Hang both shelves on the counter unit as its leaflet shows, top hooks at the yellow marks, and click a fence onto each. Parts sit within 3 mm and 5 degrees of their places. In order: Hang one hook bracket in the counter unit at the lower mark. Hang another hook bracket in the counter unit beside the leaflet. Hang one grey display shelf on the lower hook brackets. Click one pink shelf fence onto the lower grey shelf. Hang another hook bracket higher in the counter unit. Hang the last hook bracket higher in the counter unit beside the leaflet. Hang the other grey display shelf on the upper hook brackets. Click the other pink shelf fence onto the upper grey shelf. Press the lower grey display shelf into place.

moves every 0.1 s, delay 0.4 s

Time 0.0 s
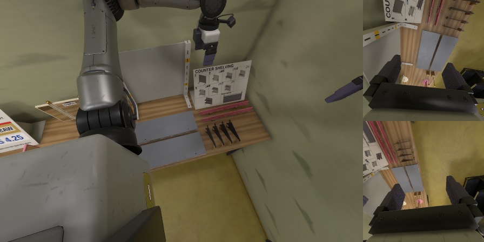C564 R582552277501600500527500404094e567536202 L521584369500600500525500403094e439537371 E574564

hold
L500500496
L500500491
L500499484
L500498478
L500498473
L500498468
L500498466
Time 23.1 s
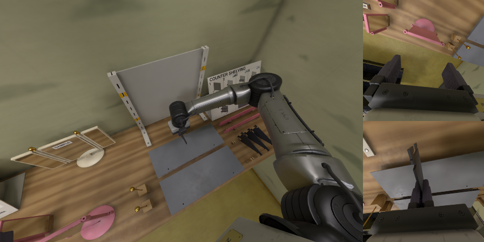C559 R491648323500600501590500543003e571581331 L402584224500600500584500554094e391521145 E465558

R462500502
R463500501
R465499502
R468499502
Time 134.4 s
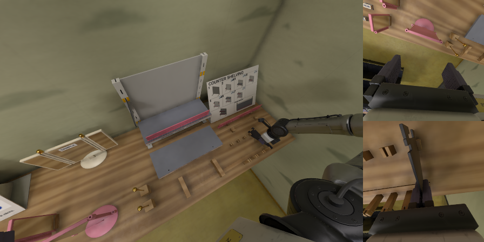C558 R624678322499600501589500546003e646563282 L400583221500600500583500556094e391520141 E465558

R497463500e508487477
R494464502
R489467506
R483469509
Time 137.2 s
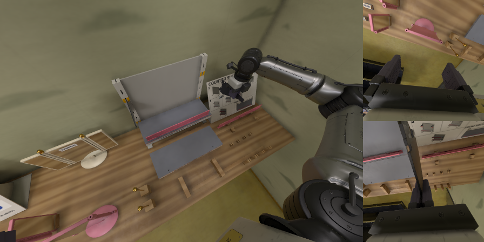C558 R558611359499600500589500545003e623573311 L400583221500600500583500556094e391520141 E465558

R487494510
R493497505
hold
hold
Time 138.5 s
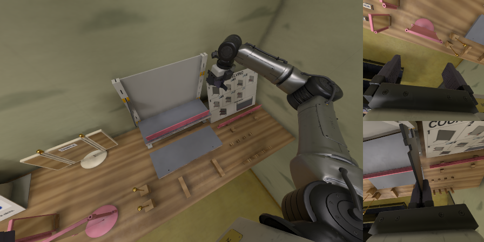C558 R543607369499600501589500545003e608574321 L400583221500600500583500556094e391520141 E465558

R494504501
R497502501
hold
hold
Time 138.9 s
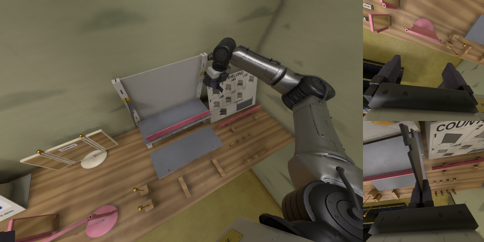C558 R538610370500600500589500545003e604576323 L400583221500600500583500556094e391520141 E465558

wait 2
R499499499
hold
R498499499
R498499499
hold
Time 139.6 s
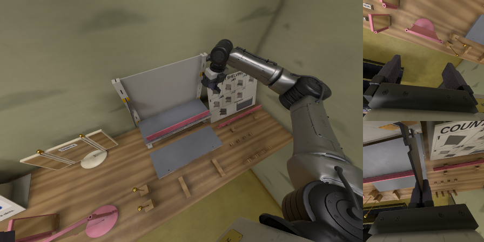C558 R537611370499600501589500545003e604576323 L400583221500600500583500556094e391520141 E465558

hold
R500499500
hold
hold
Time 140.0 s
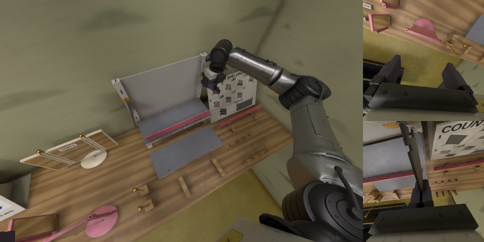C558 R536610370499600501589500545003e604576323 L400583221500600500583500556094e391520141 E465558

hold
R500499501
R499499502
R499499503
R499500502
R499500502
R498500502
R498500503
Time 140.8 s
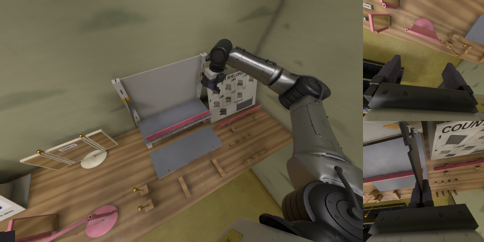C558 R536610370499600500589500545003e603576323 L400583221500600500583500556094e391520141 E465558

hold
R499499502
hold
R499500502
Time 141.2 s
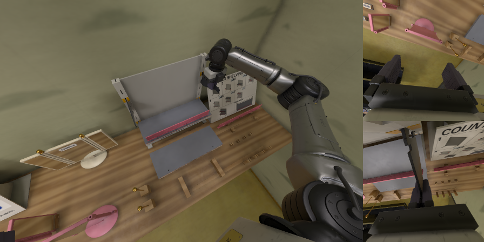C558 R536610371499600500589500545003e602576324 L400583221500600500583500556094e391520141 E465558

R498500502
R498500502
R498499502
hold
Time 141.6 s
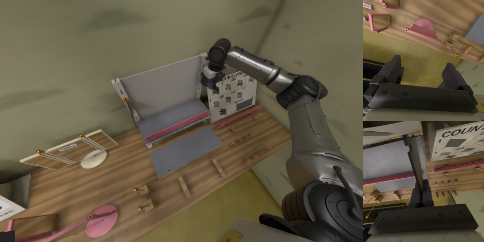C558 R535610372499600500589500545003e602576324 L400583221500600500583500556094e391520141 E465558

hold
hold
hold
hold
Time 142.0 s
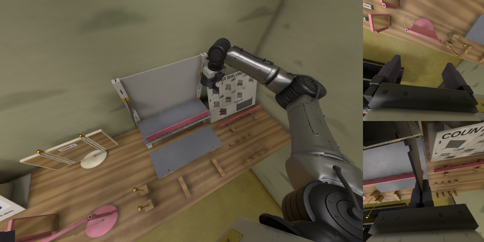C558 R535610372499600501589500545003e601577324 L400583221500600500583500556094e391520141 E465558

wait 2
R498500502
R498501502
R498502502
hold
R498502502
R499502502
R499502502
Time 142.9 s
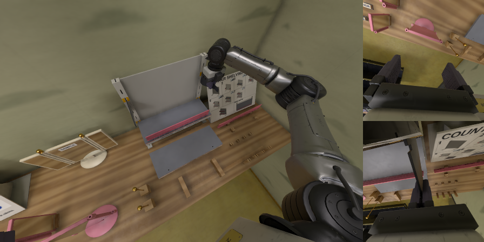C558 R535611372499600501589500545003e601577324 L400583221500600500583500556094e391520141 E465558

R498502502
R498502501
R498503501
hold
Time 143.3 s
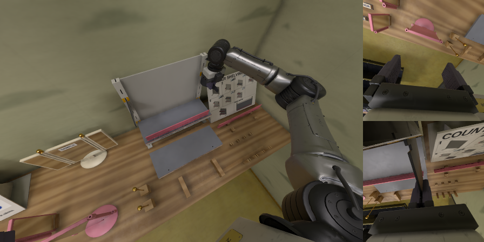C558 R535612372499600501589500545003e601577324 L400583221500600500583500556094e391520141 E465558

R499502502
R499502502
R498502502
R498501501
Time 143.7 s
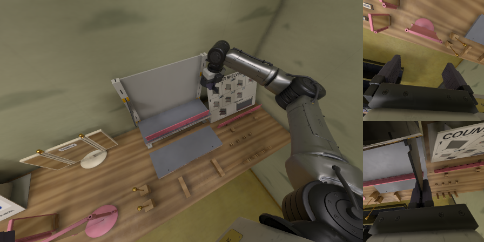C558 R535613372499600501589500545003e601577324 L400583221500600500583500556094e391520141 E465558

R499501501
R499501501
hold
hold
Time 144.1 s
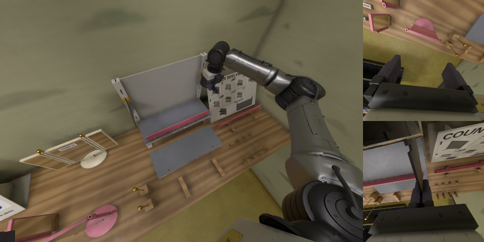C558 R535613372499600501589500545003e601578324 L400583221500600500583500556094e391520141 E465558

hold
hold
hold
R499501501
R499502501
hold
R499503501
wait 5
R499502500
R499500500
R500500499
hold
R500501498
hold
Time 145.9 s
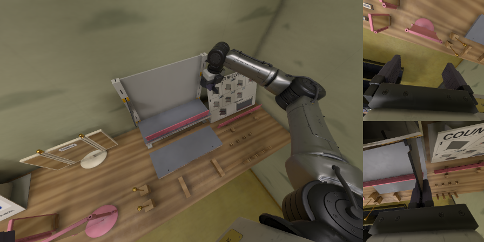C558 R535614372499600501589500545003e601578324 L400583221500600500583500556094e391520141 E465558

R500500498
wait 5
R500501499499499500525
hold
hold
hold
hold
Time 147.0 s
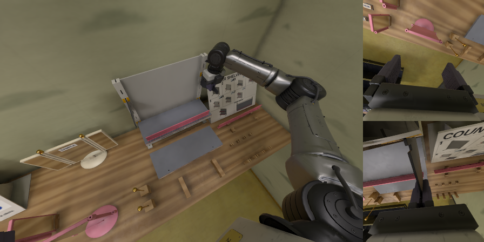C558 R535614372499600501589500545003e602578324 L400583221500600500583500556094e391520141 E465558

hold
hold
hold
R500497500e501495500 L500498500
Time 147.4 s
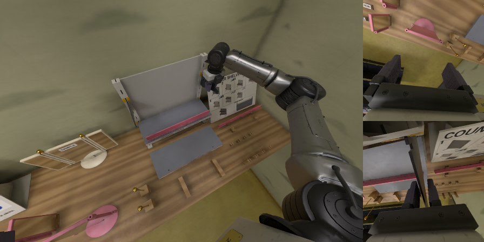C558 R535614372499600500589501546028e602578324 L400583221500600500583500556094e391520141 E465558

R500491500e500489500 L500491500e500491500
R500483501e500482500 L500483500e500482500
R499477500e500477500 L500477500e501477500
R500474500e500477500 L500474500e502477499
R501475500e500479500 L500475500e501478499
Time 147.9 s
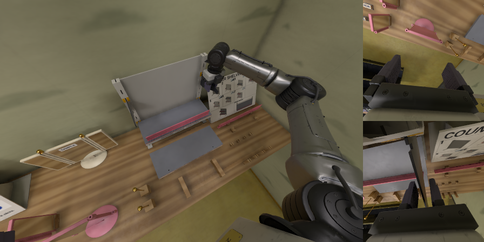C558 R535613372499600500589501546028e602576324 L400582221500600500583500556094e391519141 E465558

R500478500e500479500 L500478500e500479500
R500482500e500479500 L500481500e499480501
R500487500e500482500 L500487500e498482501
hold
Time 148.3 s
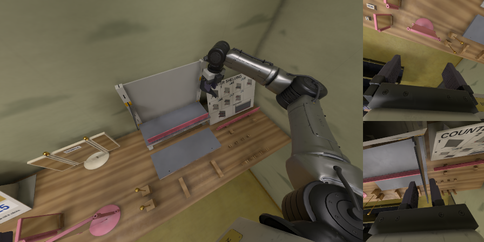C557 R537611374499600500589501545028e603575326 L401580224500600500583500556094e393518144 E465558

hold
hold
hold
hold
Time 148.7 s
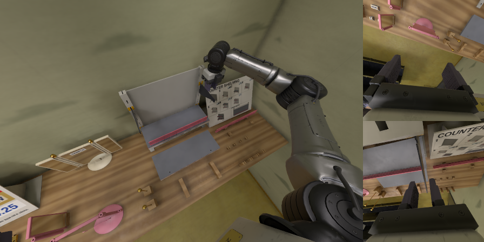C558 R539613375499600500589501546028e606576328 L405582223500600500582500557094e397519143 E465558

hold
hold
L499501499500499500500
L499503498501498499500
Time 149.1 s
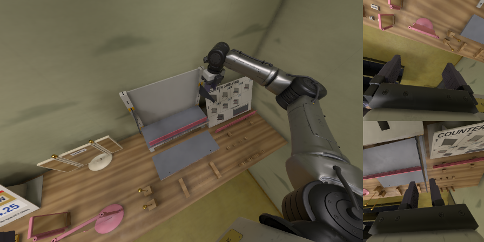C557 R536619372499600500589501545028e603583324 L401589222500600500583500555094e392526142 E465558

L499504498501497498500e501502495
L498506497502496498500
L498507496502496498500e501503493
L498509495502495497500e501502492
L498510495503494497500e501504491
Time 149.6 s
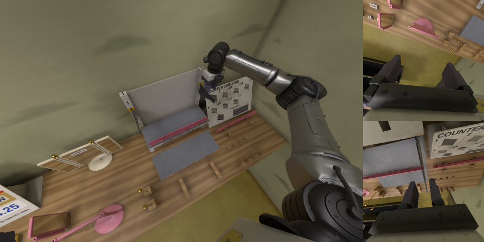C557 R536619372499600500589501545028e603583324 L400590221501600501581498558094e392527141 E465558

L498512495503493496500e501507490
L498513494503493495500e501508489
L499514494504492495500e501509488
L500515494504491495500e501510487
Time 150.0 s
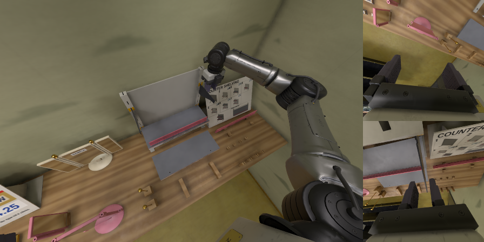C557 R536619372499600500589501545028e603583324 L399594219506600506576492565094e392529137 E465558

L501517494504491494500e501512487
L502518495505490493500e501514486
L503519495505490492500
L504520495505490492500e500515487
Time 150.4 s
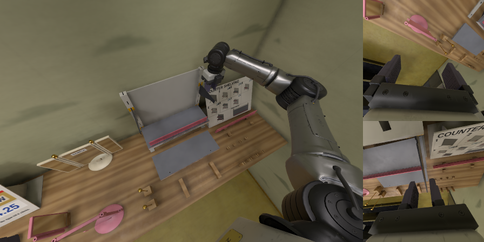C557 R536619372499600500589501545028e603583324 L399600216512599512568484572094e392533132 E465558

L506521496506489491500
L508521497506489491500e500517488
L511522499505489490500e499520489
L513522500505489489500e499521490
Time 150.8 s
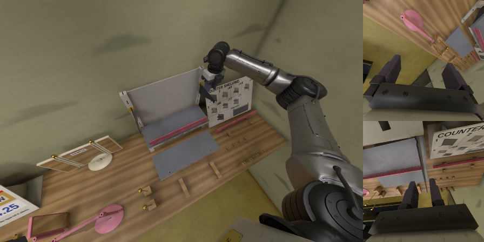C557 R536619372499600500589501545028e603582324 L400608214520596521554471579094e392539126 E465558

L514522501506489488500e500522490
L516521502506489488500e499522492
L519521503505489488500e498523494
L521520505505490487500e497523496
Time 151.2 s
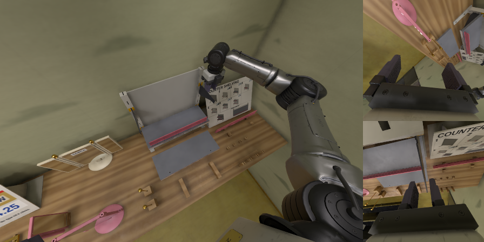C557 R536620372499600500589501545028e603583324 L405619214532588535531456584094e392548122 E465558

L523520506505490487500e497524497
L524518506504490487500e497523499
L526516507504490486500e497522501
L527515507504491486500
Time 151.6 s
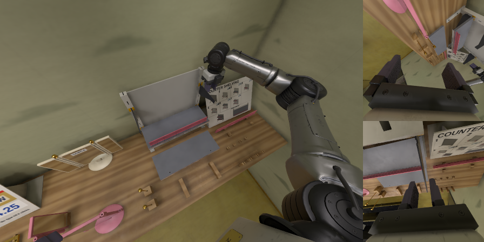C557 R536620372499600500589501545028e603583324 L414628215541578547508445583094e391558119 E465558

L528514507503492486500e495523505
L528512507502492485500
L529510507502493485500
L528509506501496488500
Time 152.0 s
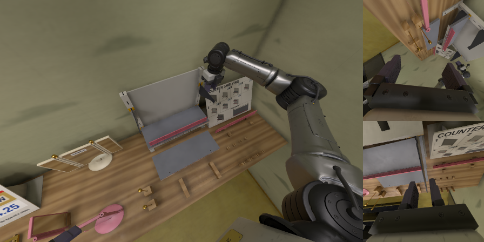C557 R536620372499600500589501545028e603583324 L424634218548567557487441580094e390567119 E465558

L524509515506509499500e488528521
L519510526513525511500e482531537
L515509534517533518500
L515509534517535520500e480524555
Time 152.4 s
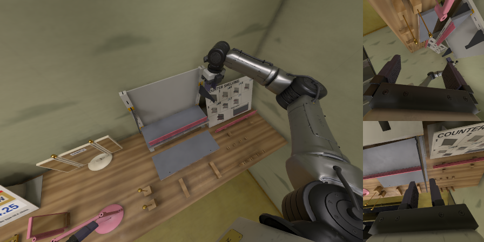C557 R536619372499600500589501545028e603582324 L436638221554555563468444576094e387576123 E465558

L515508531517534520500
L513505530517533519500e487511556
L512504530516533519500e489505558
L510503530515532520500e492500559
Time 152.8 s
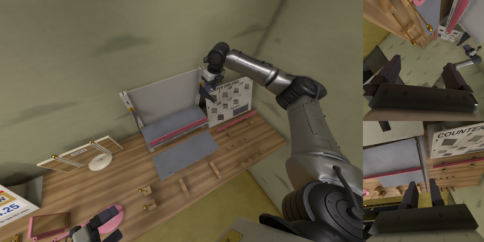C557 R536619372499600500589501545028e603583324 L444643233567556549514426566094e379589142 E465558

L509502529514531519500e496496557
L508501527514531518500e499492555
L506499526513530518500
L505499525512529518500e504486551
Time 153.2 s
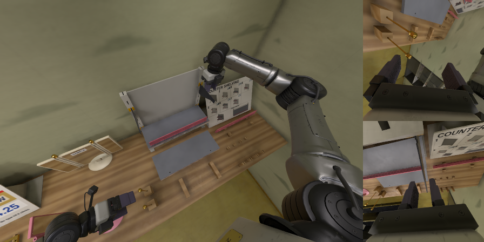C557 R536619372499600500589501545028e603583324 L449645247569566529560425527094e375592167 E465558

L504497525511528518500
L503496524509526518500e509480546
L502494523508525517500
L501494522507524516500e511479538
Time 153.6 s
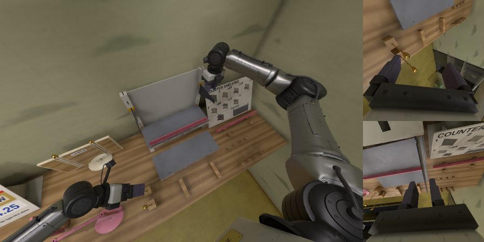C557 R536620372499600500589501545028e603583324 L452645258559579514580444481094e376588190 E465558

L500494519506522515500
L500493518506520514500e513479531
L500492517505518513500
L500492516503516512500
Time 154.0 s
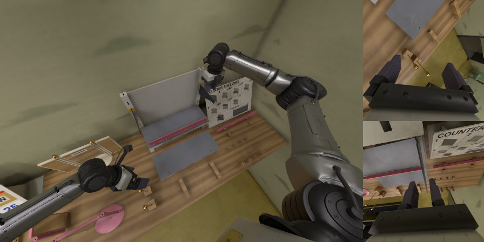C557 R536621372499600500589501545028e603583324 L453644269539592505575472440094e380581208 E465558

L500493514503514511500e513483521
L500494512503513510500
L499493510502511509500
L499494509501509507500
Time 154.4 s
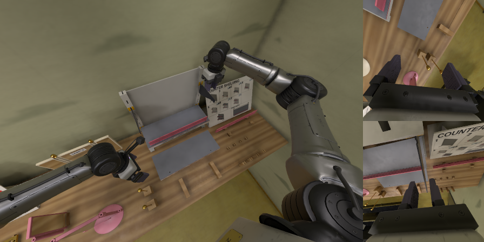C558 R539614375499600500589501547028e606578328 L457634277523597503563487423094e390566221 E465558

L500496507501507506500
L500497505501505505500e506491508
L500498503500503503500
L500499502500502501500
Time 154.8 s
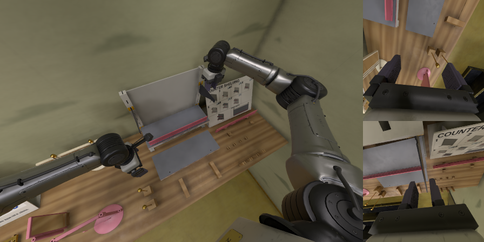C558 R539614375499600500589501546028e606578328 L457631282511599503550497413094e395561228 E465558

hold
hold
hold
R502500497500498500500 L500502501
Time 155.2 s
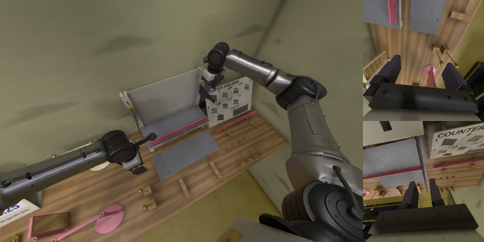C557 R536620372499600500589501545028e603583324 L453637282506600503544500410094e392564229 E465558

R505500492500495500500 L500505501
R508500487500492500500 L500508500
R510500484500489500500 L500510499
R512500481500487500500 L501512499
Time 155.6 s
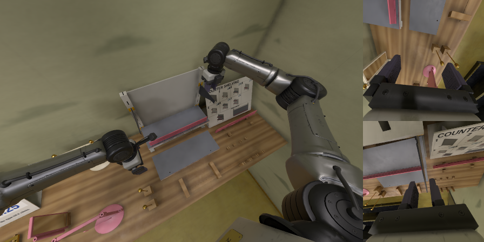C557 R536619372499600500589501546028e603583324 L453637282506600503544500410094e392564229 E465558

R513501478500486500540 L501513500
R514501477500486499540 L501514500
R513500478500486499540 L500514499
R512501478499486500540 L499514500
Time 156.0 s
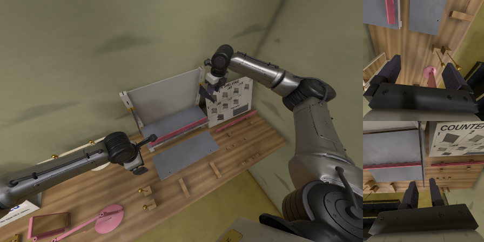C557 R540619365499600501580500560028e610582320 L453641282506600503544500410094e392567230 E465558

R512502478499485500540 L500514500
R513501478500485500540 L500513500e502506503
R513500479500486500540 L500513500
R514501479499486500536 L500514500
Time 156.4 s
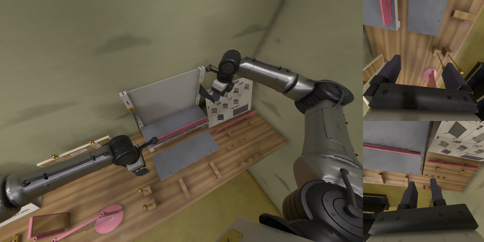C557 R546620355500600501566500575040e618581315 L453647282506600503544500410094e393571230 E465558

R514502480499486500500 L501514500
R513505482500486500500 L501513501
R511510485500485500500 L500513501
R509515489500485501500 L499514500
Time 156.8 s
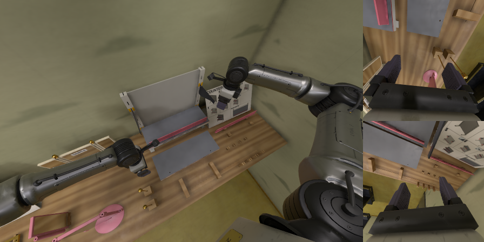C557 R552621345500600500548500588076e626578309 L453654282506600503543500410094e394575231 E465558

R507519493500486501500 L500514500
R505524495499486501500 L501514500
R503527497499486501500 L500513501
R502529499500486502500 L500513500e502506502
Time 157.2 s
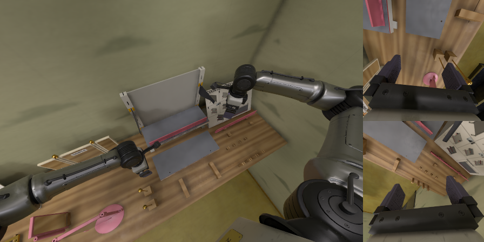C557 R557626338499600500525500597094e631576304 L453660282506600503544500410094e394579232 E465558

R501529499500486502500 L500513499
R502530500500486501500 L500513500
R501530500500486501500 L500514500
R502530500500486502500 L500514500
